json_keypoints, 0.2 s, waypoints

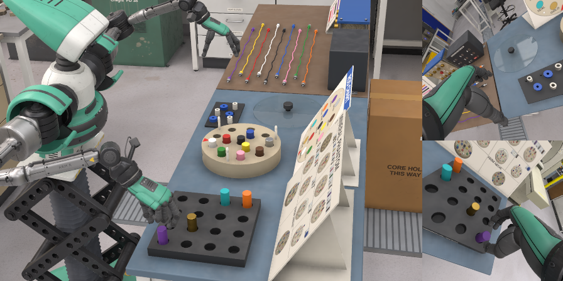R 434 -402 87, -1 0 -100, 100 -8 -1, 37, tips 14 21 124, 24 73 125, 7 73 125, -10 40 66, -21 39 60. L 429 444 182, 0 0 -100, -99 -13 0, 96, tips 15 12 123, 21 -106 124, 4 -106 125, -13 -107 122, -28 -104 102. Base. Camera 849 -1539 1039, -20 83 -52, 98 20 -5
{"right": {"points": [435.0, -401.5, 206.8, 405.9, -399.5, 87.0, 462.5, -404.0, 86.6], "thumb": [14.4, 21.0, 123.9], "index": [24.1, 72.6, 125.2], "middle": [6.8, 72.7, 125.3], "ring": [-9.7, 40.5, 65.9], "little": [-20.9, 39.4, 59.5]}, "left": {"points": [429.3, 444.6, 301.7, 371.5, 436.7, 181.8, 486.5, 452.1, 181.5], "thumb": [15.0, 12.0, 123.1], "index": [21.1, -105.7, 124.2], "middle": [4.0, -106.2, 125.3], "ring": [-12.5, -106.9, 121.5], "little": [-28.1, -104.4, 102.2]}, "base": [0.0, 0.0, 0.000]}

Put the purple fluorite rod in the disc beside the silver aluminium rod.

{"right": {"points": [434.4, -402.8, 183.3, 407.9, -400.9, 63.5, 459.4, -405.0, 63.1], "thumb": [14.8, 24.9, 123.9], "index": [24.0, 67.7, 125.2], "middle": [6.3, 67.8, 125.2], "little": [-21.4, 39.4, 58.9]}, "left": {"points": [429.2, 444.9, 301.6, 371.5, 437.5, 181.7, 486.6, 451.9, 181.5]}, "base": [-0.1, -0.2, 0.000]}
